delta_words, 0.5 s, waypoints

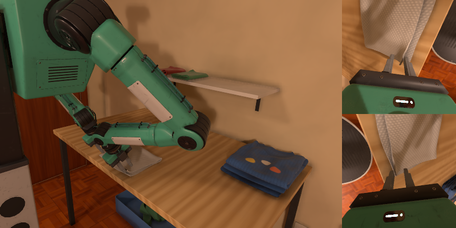R -171 542 876, 34 88 33, 61 -47 64, 28. L -314 541 1042, 31 89 34, -62 46 -64, 29. Base. Camera 584, 1 32 95, 100 -4 0

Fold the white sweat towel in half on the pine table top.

R up 23 tipaway 0 L up 23 tipaway 0 B501500500
